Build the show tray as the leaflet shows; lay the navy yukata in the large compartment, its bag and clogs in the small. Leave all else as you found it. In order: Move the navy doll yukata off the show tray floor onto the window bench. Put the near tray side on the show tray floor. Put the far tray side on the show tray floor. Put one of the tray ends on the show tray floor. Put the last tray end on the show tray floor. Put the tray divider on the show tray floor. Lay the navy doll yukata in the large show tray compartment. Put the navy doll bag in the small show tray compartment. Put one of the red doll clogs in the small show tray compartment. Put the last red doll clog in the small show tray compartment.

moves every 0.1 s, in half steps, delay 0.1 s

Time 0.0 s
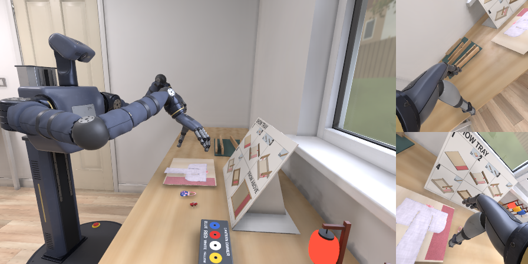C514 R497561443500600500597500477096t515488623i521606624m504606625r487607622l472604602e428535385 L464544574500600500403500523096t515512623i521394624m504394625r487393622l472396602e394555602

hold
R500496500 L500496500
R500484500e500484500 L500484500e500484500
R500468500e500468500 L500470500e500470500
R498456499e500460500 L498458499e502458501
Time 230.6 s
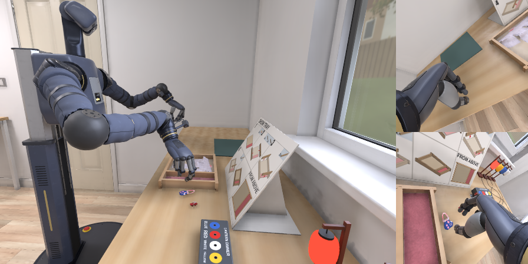C514 R490582419501600499573499432030t515524625i524570626m506568625r490540566l479539559e437527363 L470558559500600500400500506004t509485624i518472615m505460620r487453621l472451609e383535604

R499504502500484500500t500502499m500498499
R500504500501484498500t501511497i499493498m500494498r500501498l500501499
R500504500501484498500t501503499i500498499m500498499r500501500l500501500
R500504500500482500500t501508498i499496499m500497499r500501498l500500499
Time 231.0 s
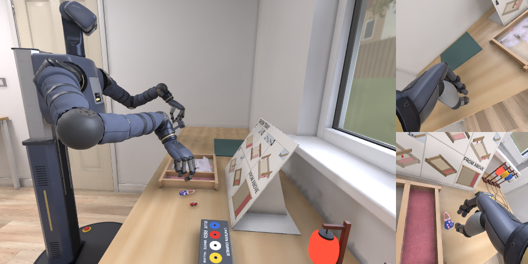C514 R490583419502600499581498442019t515530623i524564625m506564624r490540566l479539559e435526361 L470558559500600500400500506004t509485624i518472615m505460620r487453621l472451609e383535604

R500502500500482500500t500498501i500501501m500501501r500500501l500499501
R500502500500484500500t500503500i500498500m500498500r500500499l500500499
R499504502498484499500t499494502i501503501m500503501r500499501l500500501
R499504502499484497500m500503501
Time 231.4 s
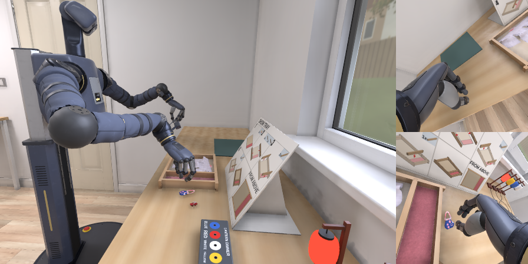C514 R490583419502600499588498453014t516533623i523562625m506562624r490541565l479539559e432525359 L470558559500600500400500506004t509485624i518472615m505460620r487453621l472451609e383535604

R499504502501484498500r500500501
R499504502500484500500
R500504500500484500500
R500504500500484500500
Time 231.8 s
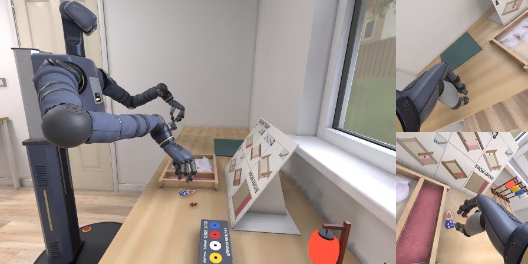C514 R490584420503600499593497464021t515529624i524564625m506565625r490540566l479539560e430524357 L470558559500600500400500506004t509485624i518472615m505460620r487453621l472451609e383535604

R499504502501482498500
R499502502501482498500
R500502500500484500500
R500504500500484500500
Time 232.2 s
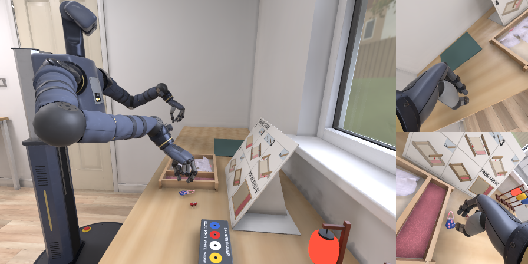C514 R490585420503600499597496477021t515529624i524564625m506565625r490540566l479539560e428522355 L470558559500600500400500506004t509485624i518472615m505460620r487453621l472451609e383535604

R500504500500484500500
R500502500500484500500
R499502502501484498500
R499504502501484498500
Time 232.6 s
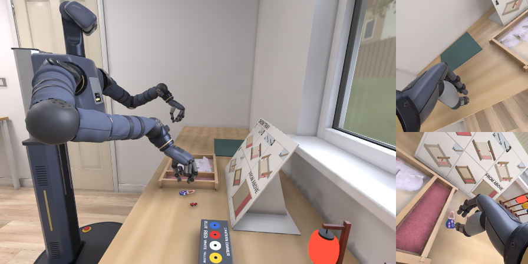C514 R490586420503600499599497489021t515529624i524564625m506565625r490540566l479539560e426521353 L470558559500600500400500506004t509485624i518472615m505460620r487453621l472451609e383535604

R499506502500484500500
R500510500500484500500
R500516500500484500500
R500524500500486500500e501496498
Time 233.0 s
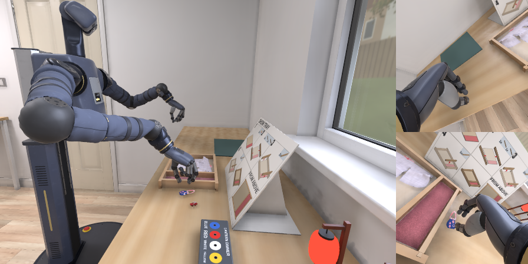C514 R490587420504600500600496501021t515529624i524564625m506565625r490540566l479539560e424520351 L470558559500600500400500506004t509485624i518472615m505460620r487453621l472451609e383535604

R499528502500488500500
R502526501501490498500
R500524500500492500500
R501518498500496500500
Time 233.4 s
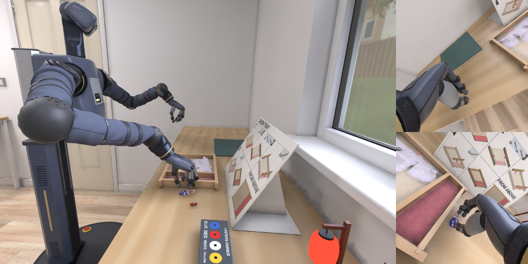C514 R490593421504600500599496511021t515529624i524564625m506565625r490540566l479539560e424520351 L470558559500600500400500506004t509485624i518472615m505460620r487453621l472451609e383535604

R500510500500498500500
R500504500500498500500
R500502500
hold
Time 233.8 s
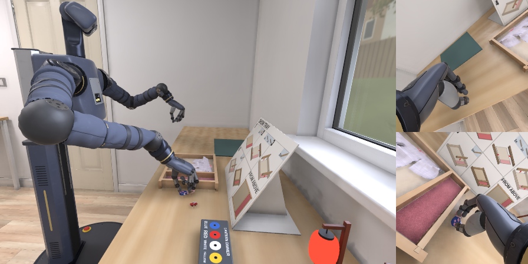C514 R490595421504600500599496513021t515529624i524564625m506565625r490540566l479539560e424521352 L470558559500600500400500506004t509485624i518472615m505460620r487453621l472451609e383535604

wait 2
R500502500
hold
R500504500
hold
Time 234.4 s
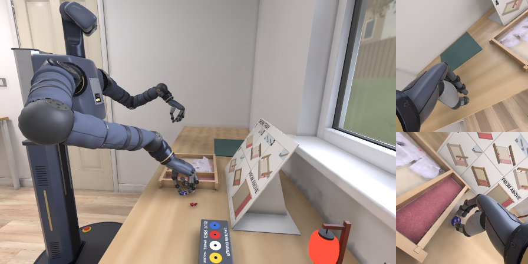C514 R490596420504600500599496513021t515529624i524564625m506565625r490540566l479539560e424521352 L470558559500600500400500506004t509485624i518472615m505460620r487453621l472451609e383535604

R500504500
hold
R500504500
hold
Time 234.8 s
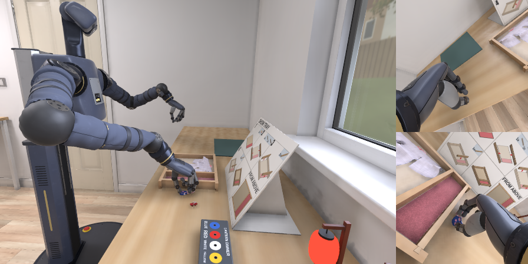C514 R490597420504600500599496513021t515529624i524564625m506565625r490540566l479539560e424521352 L470558559500600500400500506004t509485624i518472615m505460620r487453621l472451609e383535604

hold
R500500500t500501500i500499500m500499500
Rt500506500i500495500m500495500
R500502500
R500504500t500505500i500494500m500495500
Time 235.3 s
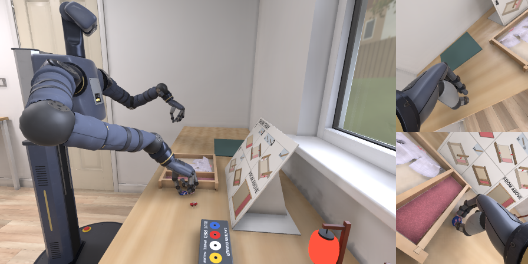C514 R490597420504600500599496513015t515532625i524562626m506562625r490540566l479539560e424521352 L470558559500600500400500506004t509485624i518472615m505460620r487453621l472451609e383535604

R500504500t500505500i500494500m500495500
R500504500t500505500i500494500m500495500
Rt500505500i499494500m500494500
Rt500505500i499494500m500494500
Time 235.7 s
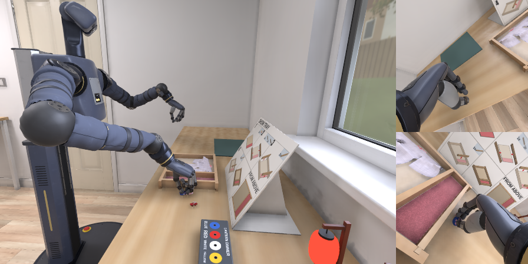C514 R490598421504600500599496513003t515537625i524555626m506556626r490540566l479539560e425522352 L470558559500600500400500506004t509485624i518472615m505460620r487453621l472451609e383535604

Rt500506500i500493499m500494500
Rt501507499i500494498m500494499
Rt501507499m500494499
Rt501506499m500497499
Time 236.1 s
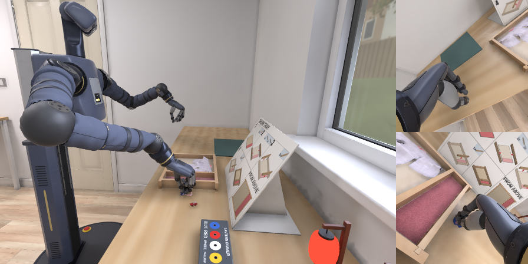C514 R490598421504600500599496513000t514540625i524547624m507552627r490540566l479539560e425522352 L470558559500600500400500506004t509485624i518472615m505460620r487453621l472451609e383535604

Rt502519493i498494498m499490495r500500499l500500499
R498504499t504532485i495488494m498484490r500500497l500500497
Rt506540478i494485492m497480487l501500497
Rt506535480m497483489r500500497
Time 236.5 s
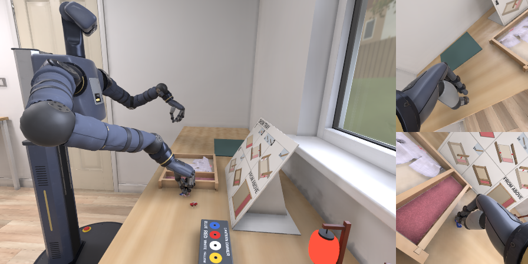C514 R490598421504600500599496513000t514546624i524545624m506548625r490540564l479539558e425522352 L470558559500600500400500506004t509485624i518472615m505460620r487453621l472451609e383535604

Rt506531482r500500497l501501498
Rl500500498
Rr500500497l500500498
R500500500l500500498
R500498500r500501497l500501498
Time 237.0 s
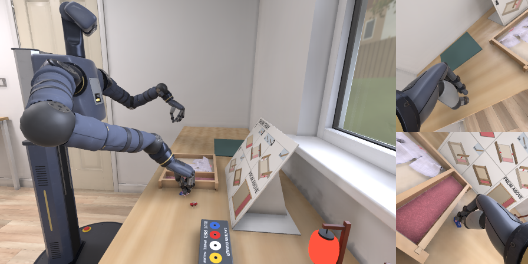C514 R490598421504600500599496513000t514549623i523545624m506547625r490540560l479539555e425522352 L470558559500600500400500506004t509485624i518472615m505460620r487453621l472451609e383535604

R500494500l500501498
R500490500r500501498l500501498
R500488500r500501498
R500486500l500501499
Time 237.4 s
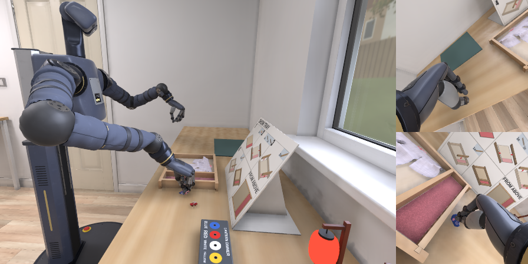C514 R490597421504600500599496513000t514549623i523545624m506547625r490541558l479541552e424521352 L470558559500600500400500506004t509485624i518472615m505460620r487453621l472451609e383535604

R500484500r499501499l500501499
R500486500r499502499
R500488500
R500492500t501494502i500505502m500503501r500499503l501499503
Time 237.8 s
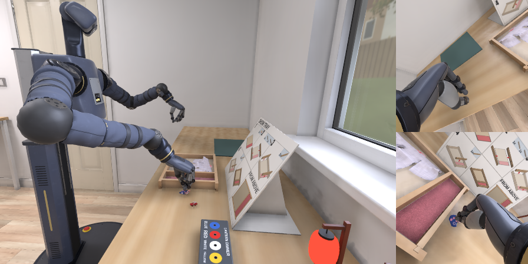C514 R490594421504600500599496513000t514549623i523545624m506547625r490542556l478542551e424520351 L470558559500600500400500506004t509485624i518472615m505460620r487453621l472451609e383535604

Rr500498506l501498505
Ri500504501r500498507l501498506
Rt502506498i499497499m500497498
Rt502509496i499496498m500495497r500500501l500500501
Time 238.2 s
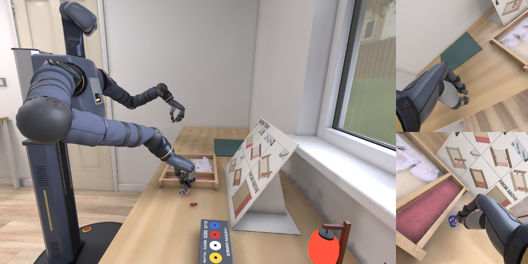C514 R490593421504600500599496513000t514547623i523549625m506549625r490541561l479540556e424520351 L470558559500600500400500506004t509485624i518472615m505460620r487453621l472451609e383535604

Rt502507497m500496497l500500499
Rt502509496i498496498m500495497r500500499
Rt503518491i497492496m499490494r500500498l500500498
Rt504520490i497490496m499489494r500501497l500501498
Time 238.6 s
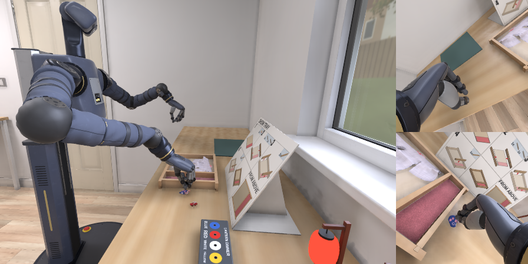C514 R490593421504600500599496513000t514548623i524548625m506549625r490541562l479540556e424520351 L470558559500600500400500506004t509485624i518472615m505460620r487453621l472451609e383535604

Rt503518491i497491496m498490494
Rt503519490m499490494r500501498l500501498
Rt504521488i495490494m502490494
Rt505523487i496488494m501489494r500501498
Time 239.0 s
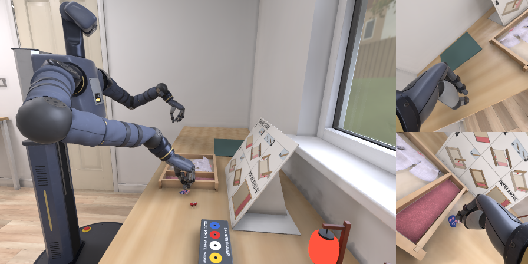C514 R490593421504600500599496513000t514552621i523547624m503546623r490542559l478541553e424520351 L470558559500600500400500506004t509485624i518472615m505460620r487453621l472451609e383535604

Rt506526484i497485492m501488492r500501498l500501499
R500496500r500501498l500501498
R500490500t504521489i498487494m500489494
R500484500t504519490i497488495l501500500
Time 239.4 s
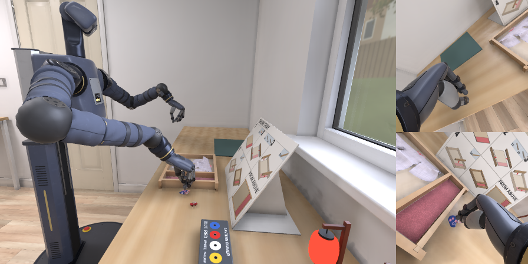C514 R490592421504600500599496513000t515553621i523548624m505548624r490543557l478542552e424520351 L470558559500600500400500506004t509485624i518472615m505460620r487453621l472451609e383535604

R500480500t503517491i497489495m500490494
R500476500t502512494i497492496m501493496r500499501
R500472500t502509496i497494497m501495497l500499501
R500472500t501508496r500499501
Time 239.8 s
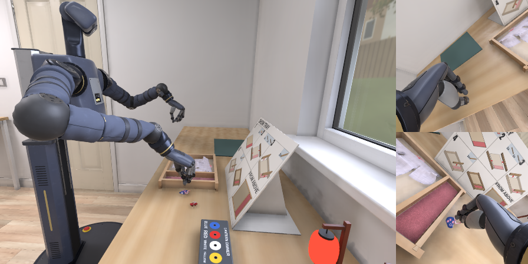C514 R490588420504600500599496513000t517553621i525548625m506547624r490542557l479542552e423518350 L470558559500600500400500506004t509485624i518472615m505460620r487453621l472451609e383535604

R500476500t500507496i496494497m499495497r500500501l500499502
R500484500t500509496i496493497r500500501
R500490500t501513493i496490496m499493496
R500494500t502517491i496488495m499491495l501500500
